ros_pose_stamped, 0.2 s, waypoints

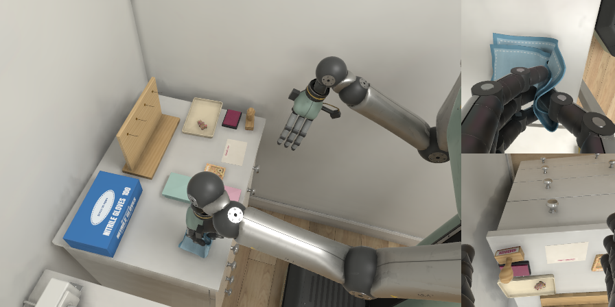R 419 -260 927, 25 0 -97, 0 100 0, 126, tips 0 -75 145, 23 74 147, 0 74 147, -23 74 147. L 575 131 874, 2 0 -100, -100 1 -2, 0, tips 0 10 146, 23 0 146, 0 -7 148, -23 -1 146. Camera 453 456 1714, 12 -57 -81, -97 -26 4
right_pose: {position: {x: 0.4187, y: -0.2602, z: 0.9266}, orientation: {x: 0.000, y: 0.992, z: -0.001, w: 0.128}}
right_gripper: {position: 0.1261}
right_thumb: {thumb_x: 0.0000, thumb_y: -0.0753, thumb_z: 0.1451}
right_index: {index_x: 0.0230, index_y: 0.0736, index_z: 0.1467}
right_middle: {middle_x: 0.0000, middle_y: 0.0736, middle_z: 0.1467}
right_ring: {ring_x: -0.0230, ring_y: 0.0736, ring_z: 0.1467}
left_pose: {position: {x: 0.5747, y: 0.1308, z: 0.8739}, orientation: {x: -0.703, y: 0.711, z: -0.007, w: 0.009}}
left_gripper: {position: 0.0000}
left_thumb: {thumb_x: 0.0000, thumb_y: 0.0100, thumb_z: 0.1462}
left_index: {index_x: 0.0230, index_y: 0.0002, index_z: 0.1461}
left_middle: {middle_x: 0.0000, middle_y: -0.0075, middle_z: 0.1480}
left_ring: {ring_x: -0.0230, ring_y: -0.0007, ring_z: 0.1460}

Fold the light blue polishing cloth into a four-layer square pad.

right_pose: {position: {x: 0.4189, y: -0.2600, z: 0.9264}, orientation: {x: 0.000, y: 0.992, z: -0.002, w: 0.128}}
left_pose: {position: {x: 0.5940, y: 0.1299, z: 0.8701}, orientation: {x: -0.702, y: 0.710, z: 0.046, w: -0.042}}
left_thumb: {thumb_x: 0.0000, thumb_y: 0.0047, thumb_z: 0.1441}
left_index: {index_x: 0.0230, index_y: 0.0005, index_z: 0.1462}
left_middle: {middle_x: 0.0000, middle_y: -0.0025, middle_z: 0.1462}
left_ring: {ring_x: -0.0230, ring_y: 0.0001, ring_z: 0.1462}
